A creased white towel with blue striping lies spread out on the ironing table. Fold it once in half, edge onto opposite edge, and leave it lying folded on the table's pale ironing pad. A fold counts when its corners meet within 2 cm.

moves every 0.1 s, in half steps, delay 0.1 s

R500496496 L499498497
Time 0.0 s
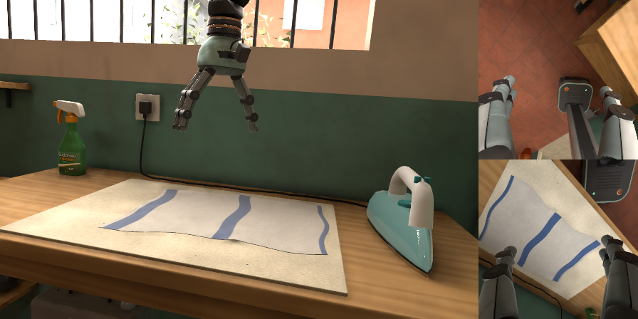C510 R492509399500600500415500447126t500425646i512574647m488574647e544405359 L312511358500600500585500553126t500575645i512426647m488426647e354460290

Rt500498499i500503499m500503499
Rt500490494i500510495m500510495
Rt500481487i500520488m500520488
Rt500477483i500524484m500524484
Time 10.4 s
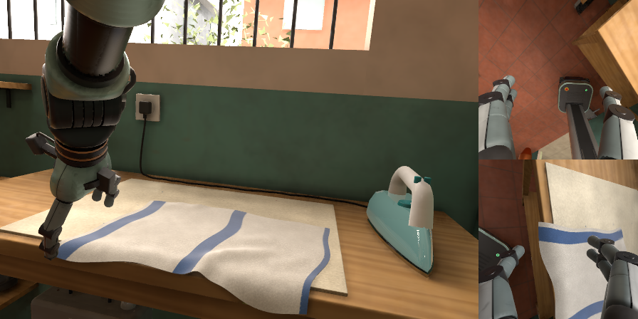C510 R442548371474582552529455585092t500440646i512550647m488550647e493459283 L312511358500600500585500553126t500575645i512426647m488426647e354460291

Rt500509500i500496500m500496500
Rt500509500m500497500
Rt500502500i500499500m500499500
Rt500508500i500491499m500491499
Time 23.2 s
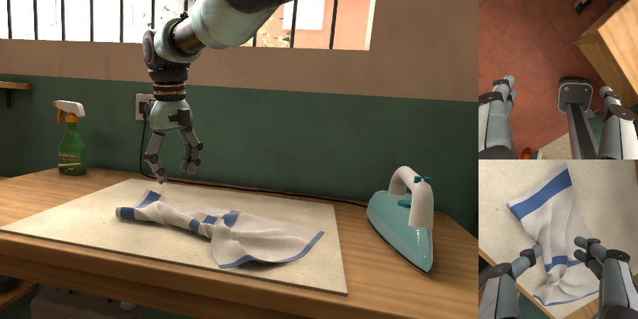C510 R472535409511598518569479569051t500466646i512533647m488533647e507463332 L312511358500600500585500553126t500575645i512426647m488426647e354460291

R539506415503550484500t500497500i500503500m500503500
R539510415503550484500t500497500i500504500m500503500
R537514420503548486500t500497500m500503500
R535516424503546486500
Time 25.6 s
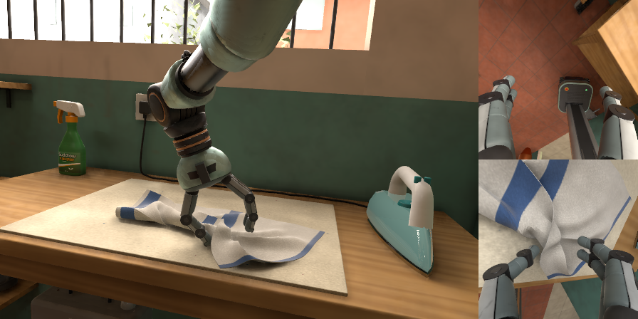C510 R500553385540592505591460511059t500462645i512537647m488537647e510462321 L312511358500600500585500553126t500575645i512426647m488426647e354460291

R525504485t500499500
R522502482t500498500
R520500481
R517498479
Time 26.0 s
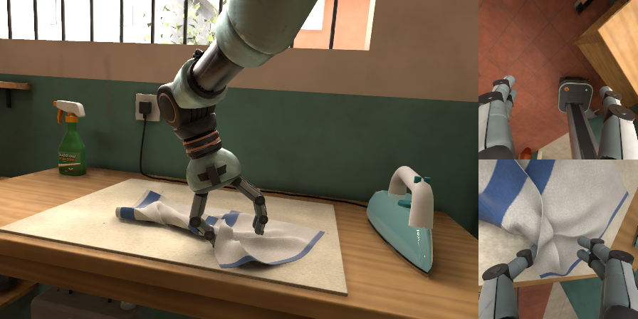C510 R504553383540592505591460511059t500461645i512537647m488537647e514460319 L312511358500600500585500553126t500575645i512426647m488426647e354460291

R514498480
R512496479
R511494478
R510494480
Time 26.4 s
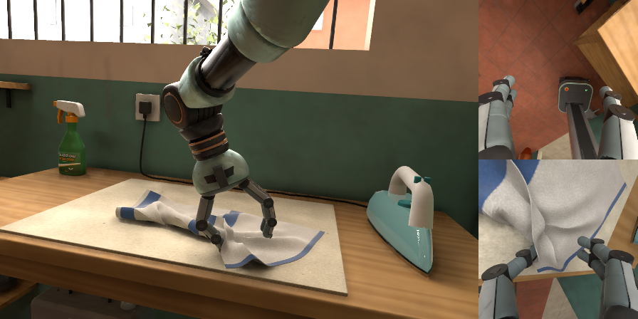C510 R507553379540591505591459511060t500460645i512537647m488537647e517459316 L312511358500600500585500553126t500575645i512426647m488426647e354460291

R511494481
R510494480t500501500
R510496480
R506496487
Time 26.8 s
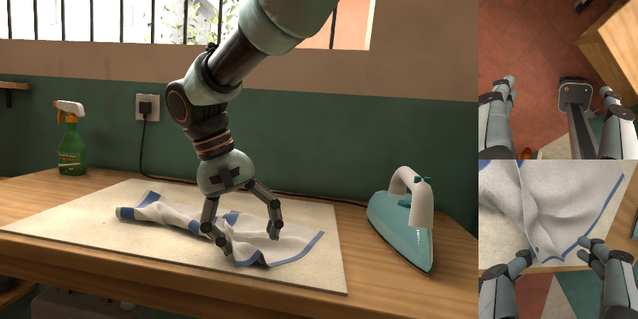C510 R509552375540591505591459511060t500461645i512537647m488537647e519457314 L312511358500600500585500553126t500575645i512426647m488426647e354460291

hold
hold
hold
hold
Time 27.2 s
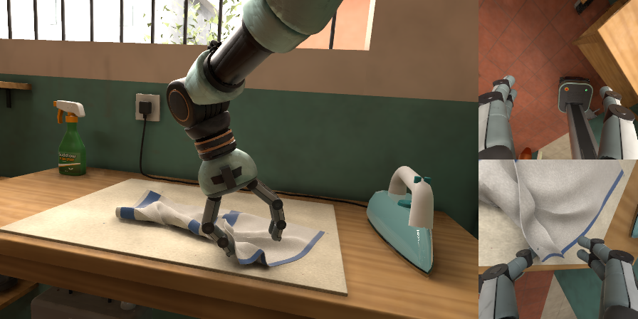C510 R509552374540591505591459511059t500461645i512537647m488537647e520456313 L312511358500600500585500553126t500575645i512426647m488426647e354460291

R493496505501492494500
R488492512502486487500
R488490516503484486500
R490490515502484487500t500504500i500496500m500496500
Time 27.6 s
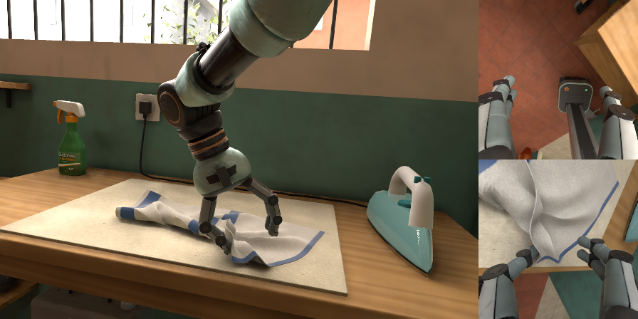C510 R508551377546588509586453518059t500461645i512538647m488537647e515459312 L312511358500600500585500553126t500575645i512426647m488426647e354460291

R491496509502490492500t500503500i500498500m500498500
R492502498t500506499i500495499m500495499
R493502496t500505500i500495500m500495500
R493502496t500508500i500491500m500491500
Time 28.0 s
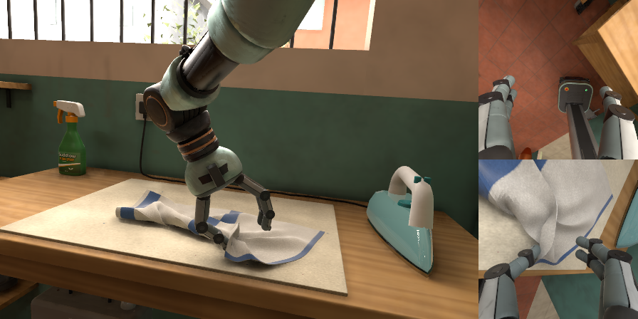C510 R506551378549586512584450521050t500466645i512533646m488533646e512461312 L312511358500600500585500553126t500575645i512426647m488426647e354460291

R491504496t500501500i500499500m500499500
R491504496t500505499i500496499m500496499
R493504496t500506500i500494500m500494500
R493504496t500511500i500489500m500489500
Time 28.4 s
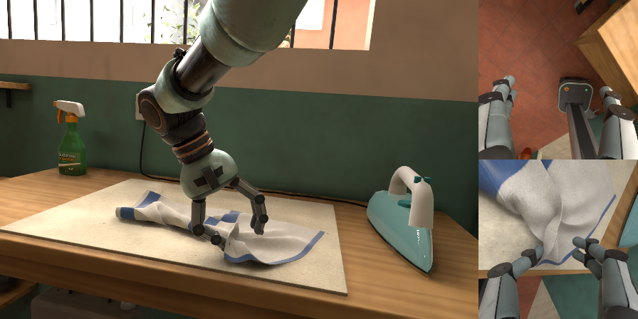C510 R504552378549586512584450521039t500472645i512528646m488528646e510462311 L312511358500600500585500553126t500575645i512426647m488426647e354460291

R493502496t500510501i500489501m500489501
R493502496t500511500i500489500m500489500
R491502496t500501500i500499500m500499500
R491502496t500505499i500496499m500496499
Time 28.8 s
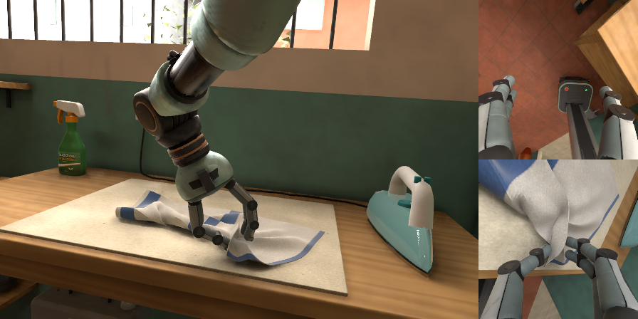C510 R502553377549586512584450521016t500483645i512516647m488516647e508463311 L312511358500600500585500553126t500575645i512426647m488426647e354460291

R495502496t500504500i500495500m500495500
Rt500504500i500495500m500495500
Rt500503500i500496500m500496500
Rt500503499i500498499m500498499
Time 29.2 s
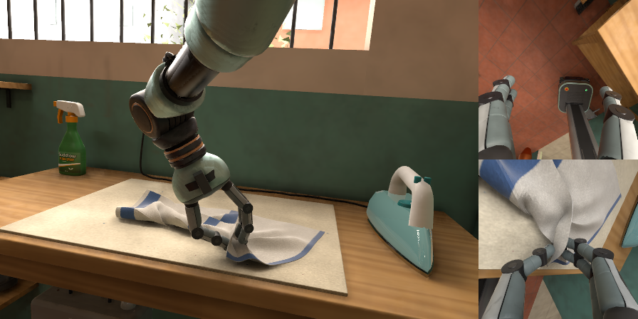C510 R501553377549586512584450521009t500487645i512513646m488512646e507463311 L312511358500600500585500553126t500575645i512426647m488426647e354460291

Rt500507498i500495498m500495498
Rt500510496i500493497m500493497
hold
Ri500495499m500495499
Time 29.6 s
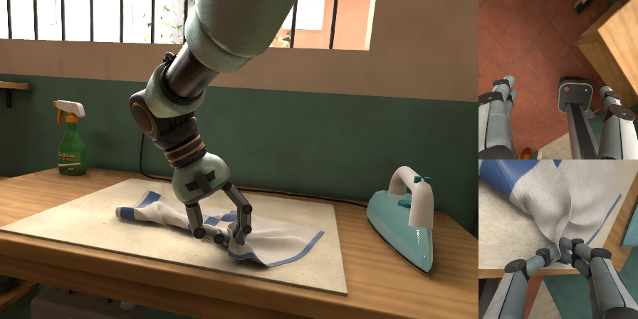C510 R501553377549586512584450521000t500494643i512508644m488507644e507463311 L312511358500600500585500553126t500575645i512426647m488426647e354460291

R501496498
R501490498t500504498
R504482500i500496499m500496499
R511472501t500505498
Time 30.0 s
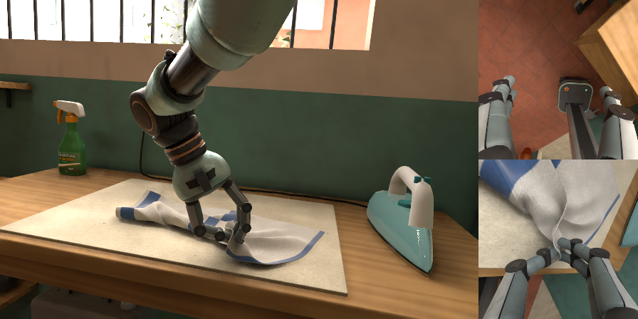C510 R502551377549586512584450521000t500493643i512507645m488507645e509462310 L312511358500600500585500553126t500575645i512426647m488426647e354460291

R517464502
R521462503t500506498
R514476503i500496498m500496498
Ri500495498
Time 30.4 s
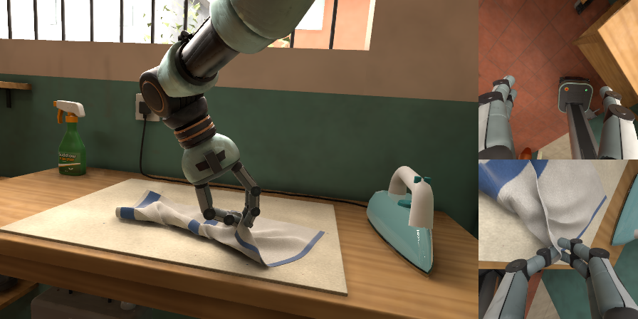C510 R505545378549587512584450521000t500494643i512507645m488507645e515459311 L312511358500600500585500553126t500575645i512426647m488426647e354460291

Rm500495498
R499498497
hold
hold
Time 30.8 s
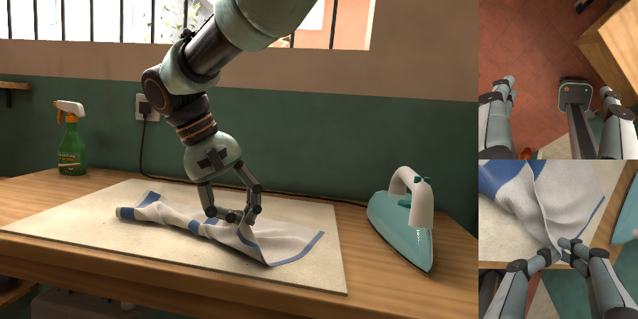C510 R505545378549586512584450521000t500494643i512507645m488507645e515459311 L312511358500600500585500553126t500575645i512426647m488426647e354460291

R513492500500490504500
R531482504497478510500
R541478507496470513500
R540480509496470513500
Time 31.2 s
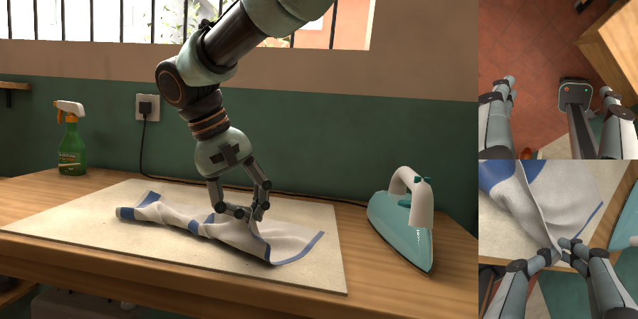C510 R511542379542589517583455534000t500494643i512507645m488507645e527451313 L312511358500600500585500553126t500575645i512426647m488426647e354460291

R539484510494470513500
R538490514491468514500
R533494518491468514500
R533498518492468512500
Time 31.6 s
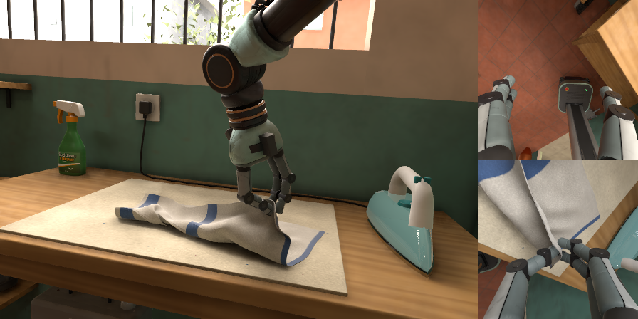C510 R518540383528594520576466555000t500494643i512507645m488506645e541437321 L312511358500600500585500553126t500575645i512426647m488426647e354460291

R535500519490468511500
R535500519489468513500
R535500519489470513500
R534502521488470510500
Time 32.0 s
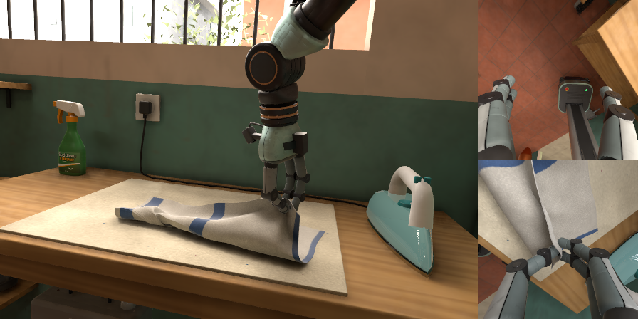C510 R526541388515597518563477574000t500494643i512507645m488506645e546426331 L312511358500600500585500553126t500575645i512426647m488426647e354460291

R532510525488470507500t500506497
R530518530488470507500
R529524532487470509500
R526526533487470509500
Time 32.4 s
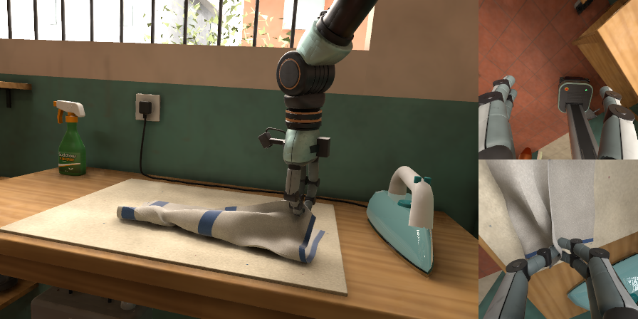C510 R533545394506599510546489588000t500494643i512507645m488506645e544429335 L312511358500600500585500553126t500575645i512426647m488426647e354460291

R523528531488474505500
R518528527489480504500
R513526524492484503500
R510522520493486501500
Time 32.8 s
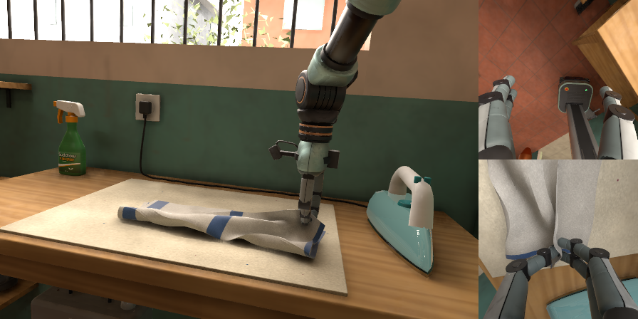C510 R537551401500600502532498595000t500494643i512507645m488506645e535440340 L312511358500600500585500553126t500575645i512426647m488426647e354460291

R505514512496490500500
hold
hold
hold
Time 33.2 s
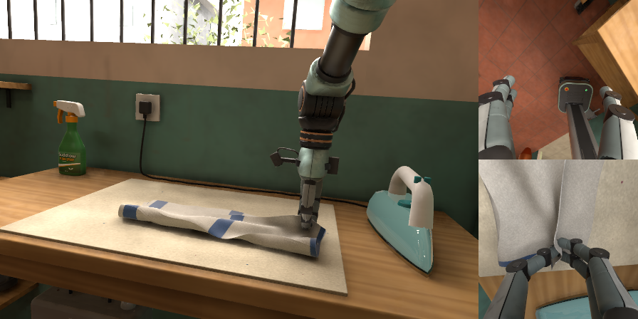C510 R537554402500600500528500596000t500494643i512507645m488506645e532443342 L312511358500600500585500553126t500575645i512426647m488426647e354460291

hold
hold
hold
R501498507503502499500
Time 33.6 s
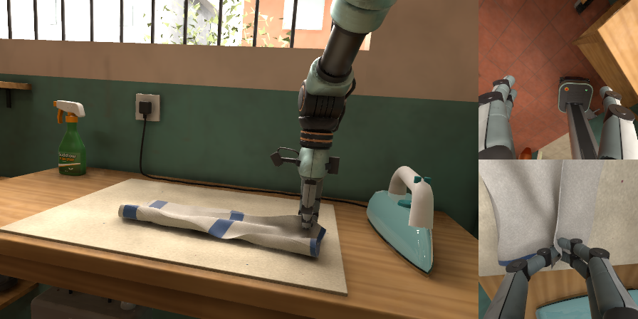C510 R537554402500600500528500596000t500494643i512507645m488506645e532443342 L312511358500600500585500553126t500575645i512426647m488426647e354460291

R503498517507502499500
R505498522508502497500
R505498522508500497500
R504500520508500497500
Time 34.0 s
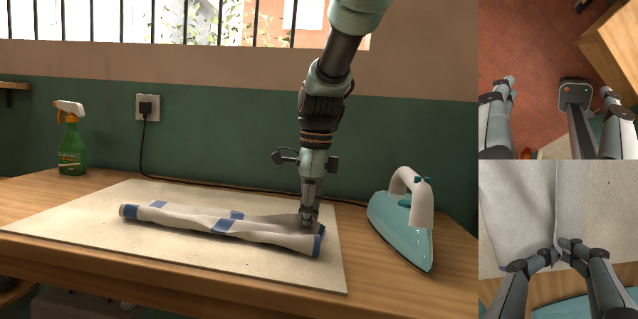C510 R538554407501600505529495596000t500494643i512507645m488506645e530444344 L312511358500600500585500553126t500575645i512426647m488426647e354460291

R503500517507502499500
hold
R500498500
hold
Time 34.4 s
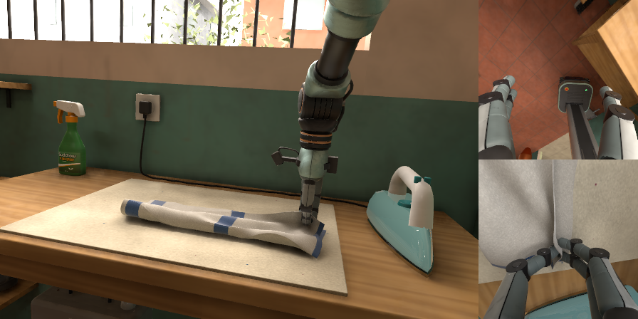C510 R539554410502600508529492595000t500494643i512507645m488506645e529444345 L312511358500600500585500553126t500575645i512426647m488426647e354460291

R499498497
hold
hold
hold
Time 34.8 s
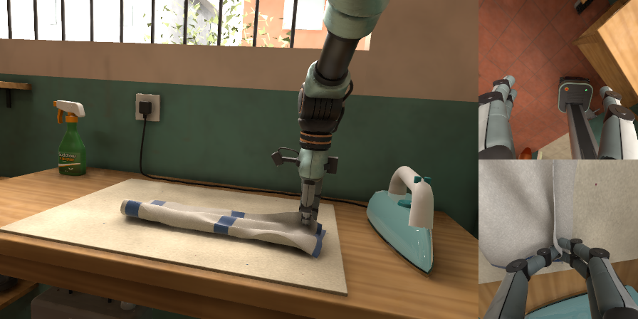C510 R539554410502600508529492595000t500494643i512507645m488506645e529444345 L312511358500600500585500553126t500575645i512426647m488426647e354460291

R499500497504500497500
R501502498
R504500506504498497500t500502499i500499499m500499499
R507496517505498498500t500496501i500503501m500504501
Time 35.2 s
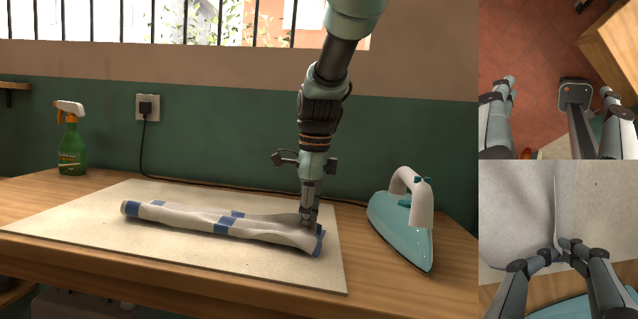C510 R539555411504599510529489595000t500494643i512507645m488506645e529445345 L312511358500600500585500553126t500575645i512426647m488426647e354460291

R507494521505500498500t500484502i500515501m500515501
R510492520505500498500t500476502i500522501m500523501
R514494518508500497500t500481501i500518501m500518501
R517496515512500497500t500490500
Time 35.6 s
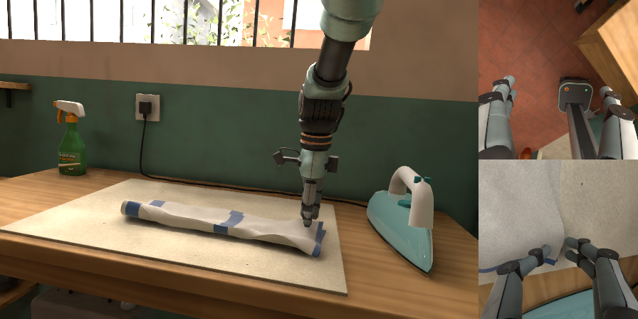C510 R542554416505599515528485595034t500473646i512525646m488525646e527445347 L312511358500600500585500553126t500575645i512426647m488426647e354460291

R518496513513500495500i500503500
R520494514513500495500m500501500
R521490517512500497500
R522484515510500498500
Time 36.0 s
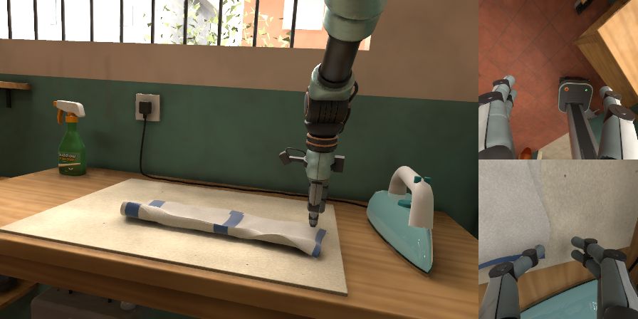C510 R546553420507597524528475593040t500471645i512528646m488528647e528445347 L312511358500600500585500553126t500575645i512426647m488426647e354460291

R516472508
R509460500497500501500
R503448488488500503500
R498444477482500505500
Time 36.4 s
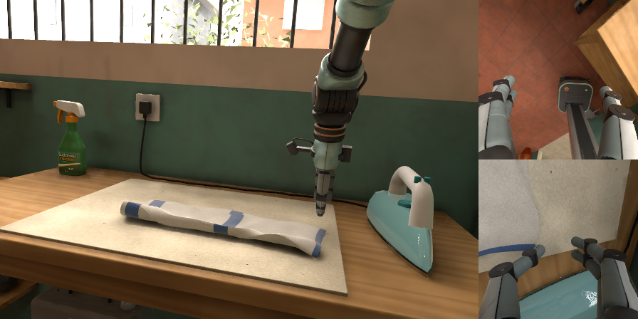C510 R549546420507597522528477593040t500471645i512528646m488528647e534439346 L312511358500600500585500553126t500575645i512426647m488426647e354460291

R489450463477500507500
R479466456476500508500
R482480469484500506500
hold
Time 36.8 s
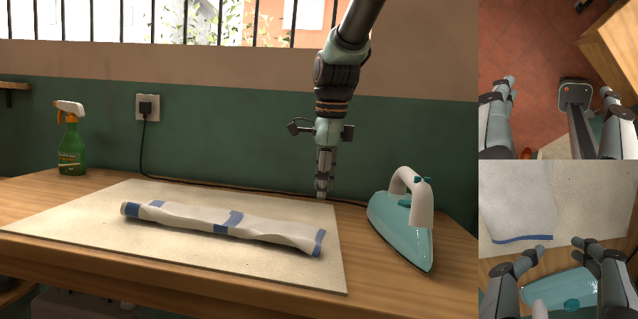C510 R546538413503600508529492595040t500471645i512528646m488528647e540430346 L312511358500600500585500553126t500575645i512426647m488426647e354460291

R499496497
hold
hold
hold
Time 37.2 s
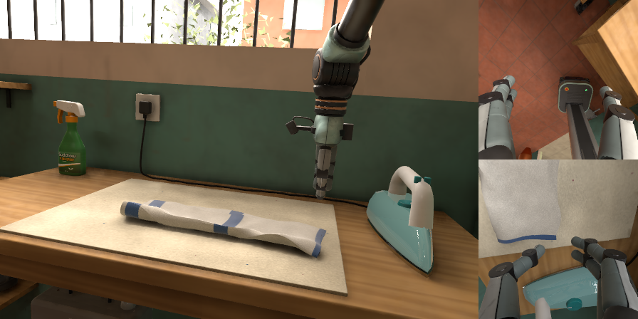C510 R546538413502600507529493595040t500471645i512528646m488528647e540430346 L312511358500600500585500553126t500575645i512426647m488426647e354460291

R469492491499500502500t500497500i500503500m500503500
R437490487496498503500t500496500i500505500m500505500
R423490485t500495500i500506500m500506500
R414490485498498504500m500504500
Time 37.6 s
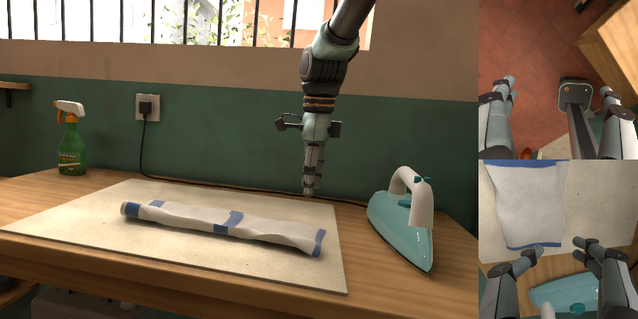C510 R535537411501600505528494596047t500467645i512532646m488532647e541429345 L312511358500600500585500553126t500575645i512426647m488426647e354460291

R407490486497498505500t500494500i500506500m500506500
R403494489496498505500t500496500i500504500m500504500
R400496491496496505500t500494500i500506500m500506500
R396498494i500504500m500504500
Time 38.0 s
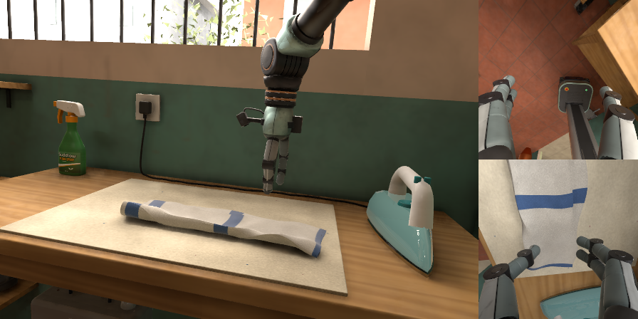C510 R514536409498600503526498596058t500462645i512537646m488537647e537435344 L312511358500600500585500553126t500575645i512426647m488426647e354460291

R394500498498498504500t500495500i500505500m500505500
R393504501496498505500
R396506503496496505500t500496500i500504500m500504500
R399506502t500496500i500504500m500504500
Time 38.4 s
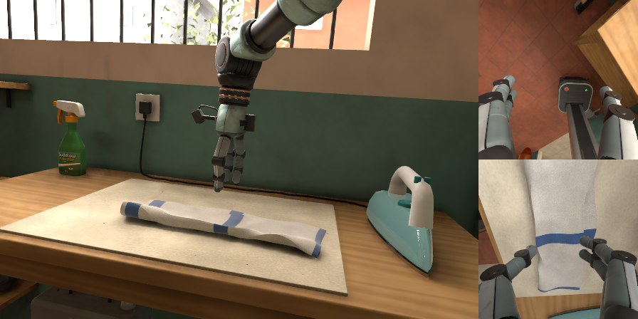C510 R490537410495600500524501597067t500457645i512542646m488542647e524450342 L312511358500600500585500553126t500575645i512426647m488426647e354460291

R401508503498498504500t500496500i500504500
R398510504497498505500
R403516504
R409522505m500501500
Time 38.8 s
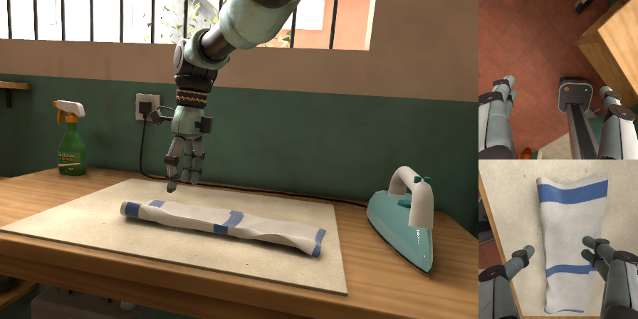C510 R469540411492600498523503597074t500454645i512545646m488545647e506460343 L312511358500600500585500553126t500575645i512426647m488426647e354460291

R423528503500500500500
R434532499
R454536493
R468538489
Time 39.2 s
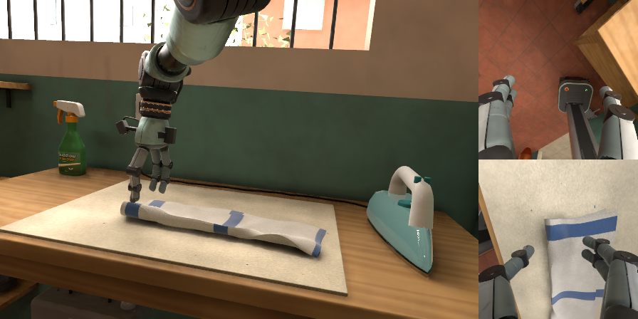C510 R454548411492600498523504597075t500453645i512545646m488545647e491465343 L312511358500600500585500553126t500575645i512426647m488426647e354460291

R482532487
R485524486
R488512483
R494504479
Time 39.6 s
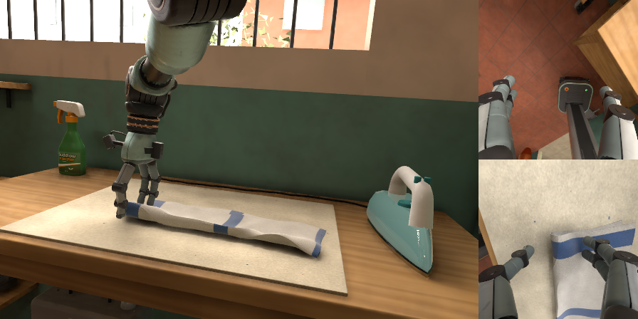C510 R450554409492600498523504597075t500453645i512545646m488545647e486466342 L312511358500600500585500553126t500575645i512426647m488426647e354460290

R497500479
R499498479
R498498481
R496500480
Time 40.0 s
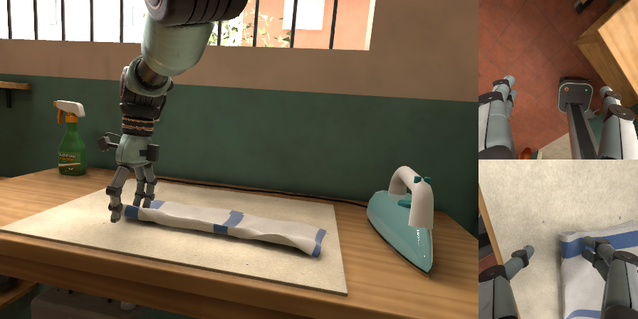C510 R450554405492600498523503597075t500453645i512545646m488545647e487467339 L312511358500600500585500553126t500575645i512426647m488426647e354460291

R495498482
R497498483
R498498481
R499496484
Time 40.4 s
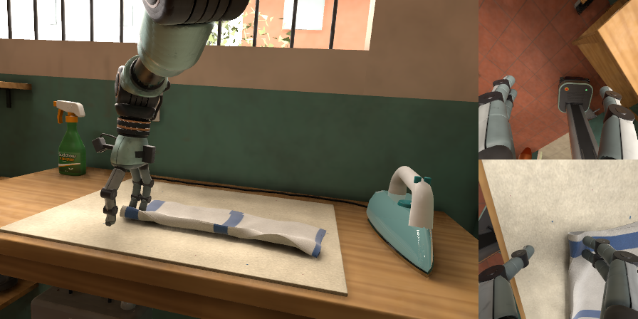C510 R449554401492600498523503597075t500453645i512545646m488545647e488468335 L312511358500600500585500553126t500575645i512426647m488426647e354460291

R499492488
R498486495
R503470499
R506450505
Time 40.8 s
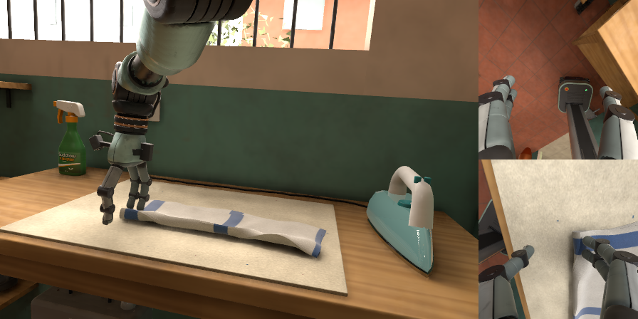C510 R449550400492600498523503597075t500453645i512545646m488545647e489468334 L312511358500600500585500553126t500575645i512426647m488426647e354460291

R516438517
R524436527
R524448532
R521464530
